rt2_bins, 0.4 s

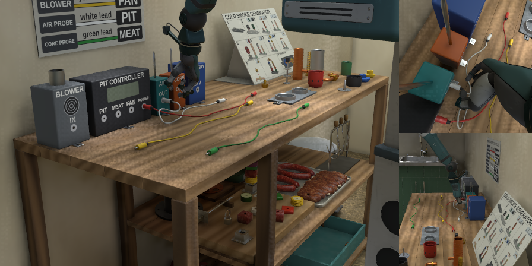R 692 77 865, 15 61 -78, 12 -79 -60, 16, tips 16 26 107, 17 70 108, 7 43 69. Base. Camera -510 832 1192, 78 -55 -30, -58 -81 -2

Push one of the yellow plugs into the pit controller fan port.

0 112 88 148 106 107 188 217 129 128 128 128 127 128 128 128 129 128 128 128
